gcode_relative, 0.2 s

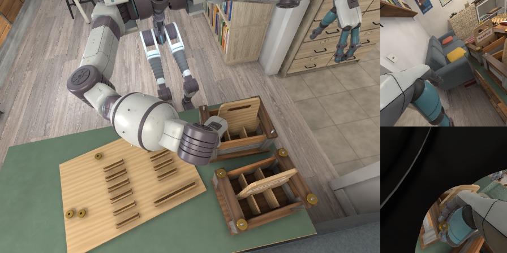R 827 -24 909, -1 0 -100, -59 81 0, 18, tips 16 38 153, 34 75 154, 8 77 154. L 680 498 1046, 0 1 -100, -100 -1 0, 119, tips 21 14 152, 30 -130 154, 6 -130 154. Camera 1088 -155 1523, -49 11 -86, 34 94 -7

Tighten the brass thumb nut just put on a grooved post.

T1 G91 G1 X-0.9 Y1.4 Z0.7 A0.4 B0.2 C-16.4 S1.1
T1 M100 (thumb) 2.7 4.0 -1.4
T1 M100 (index) -1.1 -1.3 -0.3
T1 M100 (middle) -0.1 -1.9 -1.0
T2 G91 G1 X0.0 Y0.1 Z0.0
